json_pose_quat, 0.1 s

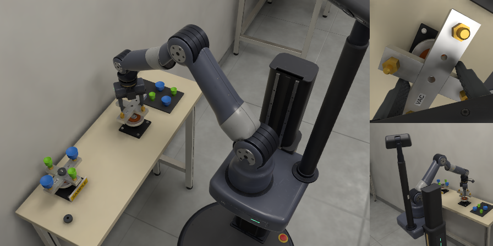R 19 -539 973, 0 0 -100, -76 65 0, 68. Base. Camera 801 222 2062, -56 -37 -74, -55 84 0
{"arm": {"position": [0.019, -0.539, 0.973], "rotation": [0.000, 0.420, -0.908, 0.001], "gripper": 0.068}, "base": [0.000, 0.000, 0.000]}

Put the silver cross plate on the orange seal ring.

{"arm": {"position": [0.019, -0.537, 0.974], "gripper": 0.058}}
